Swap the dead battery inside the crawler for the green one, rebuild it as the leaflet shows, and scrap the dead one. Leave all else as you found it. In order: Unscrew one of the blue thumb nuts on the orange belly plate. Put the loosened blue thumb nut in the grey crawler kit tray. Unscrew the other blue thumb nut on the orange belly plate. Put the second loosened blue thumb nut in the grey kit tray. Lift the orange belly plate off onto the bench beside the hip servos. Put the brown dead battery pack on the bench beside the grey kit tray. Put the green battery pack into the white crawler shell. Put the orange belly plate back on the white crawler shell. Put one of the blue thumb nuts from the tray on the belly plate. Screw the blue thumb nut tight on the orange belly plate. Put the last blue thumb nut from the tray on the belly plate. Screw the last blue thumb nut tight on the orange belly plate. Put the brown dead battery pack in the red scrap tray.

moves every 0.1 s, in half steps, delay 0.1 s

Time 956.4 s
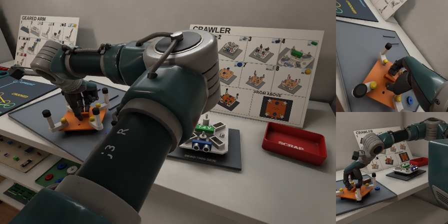C531 R431582383499600500492500600026t515526624i523567626m506568625r490540566l479539560e505525315

Rt500505500i500494500m500495500
Rt500504500i500494500m500495500
Rt500504500i500494500m500495500
Rt500504500i500494500m500495500
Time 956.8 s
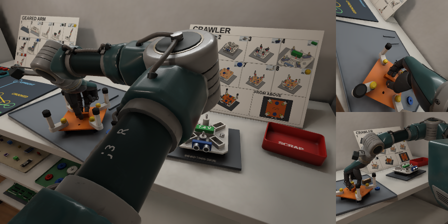C531 R431582383499600500492500600014t515532624i524560626m506562625r490540566l479539560e505525315

Rt500505500i500494500m500495500
Rt500501500i500499499m500495500
Rt500502500i500498499m500499500
Rt501509497i499494498m499497498l500500499
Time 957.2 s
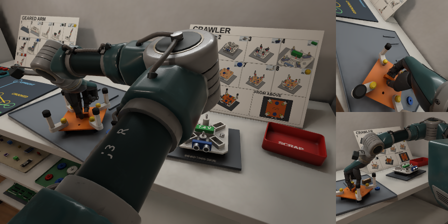C531 R431582383499600500492500600007t515534625i524556626m507556626r490540566l479539560e505524315

Rt501517494i498490497m499494496r500500497l500500497
Rt502522491i497488495m499491495
R499500498t502521492r500500497
Rr500500497l501501498
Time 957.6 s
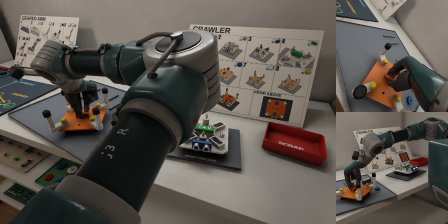C531 R431582383499600500492500600005t515536624i524555626m506556625r490540563l478540557e505525315

Ri498488496l501501498
Rr500500497l501501498
Rr500501497l500500498
Ri497491496r500497500
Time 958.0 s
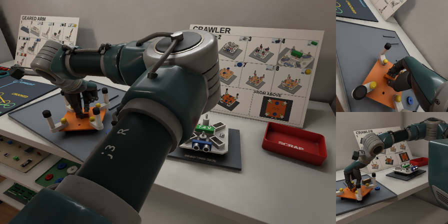C531 R431582383499600500492500600005t515535624i525555626m506556625r490540560l479541555e505525315

Rt502521492r500498500l500500499
Rr500498501
Rr500498501
hold
Rr500498502
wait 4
R501486497500502500500
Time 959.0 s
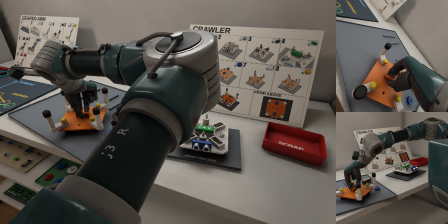C531 R431582383499600500492500600005t515536624i524555626m506556625r490535562l479541553e505525315

R506472498500504500500
R525466492500506500500
R548468485499508498500
R574468479500508500500e555476461
